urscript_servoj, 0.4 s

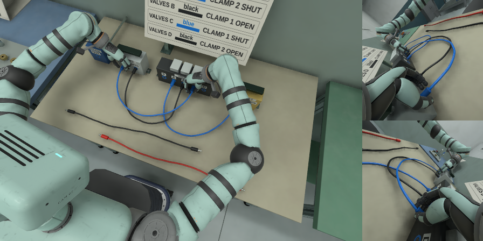R joints 90 56 -54 72 142 -94 -26, 621 -160 43, -1 0 -100, 3 100 0, 5, tips 13 31 104, 25 46 104, 8 51 105. L joints 93 55 -59 67 146 -95 -32, 629 162 45, 0 0 -100, 2 100 0, 25, tips 13 -20 104, 20 -58 105, 6 -58 105. Torso joints 128. Base. Camera 240 -246 687, 35 12 -93, 33 -94 0
servoj([1.5760, 0.9761, -0.9470, 1.2551, 2.4752, -1.6475, -0.4490]) # right
rq_move(240) # right
set_thumb([0.013, 0.031, 0.104]) # right
set_index([0.025, 0.046, 0.104]) # right
set_middle([0.008, 0.051, 0.105]) # right
servoj([1.6303, 0.9675, -1.0270, 1.1776, 2.5537, -1.6553, -0.5505]) # left
rq_move(176) # left
set_thumb([0.013, -0.020, 0.104]) # left
set_index([0.020, -0.058, 0.105]) # left
set_middle([0.006, -0.058, 0.105]) # left
set_torso([0.128])
set_base([0.000, 0.000, 0.0000])

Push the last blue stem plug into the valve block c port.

servoj([1.5802, 0.9660, -0.9485, 1.2374, 2.4774, -1.6531, -0.4536]) # right
rq_move(255) # right
set_thumb([0.018, 0.065, 0.083]) # right
set_index([0.017, 0.032, 0.098]) # right
set_middle([0.004, 0.034, 0.096]) # right
servoj([1.6307, 0.9624, -1.0278, 1.1679, 2.5546, -1.6581, -0.5538]) # left
rq_move(177) # left
set_thumb([0.013, -0.021, 0.104]) # left
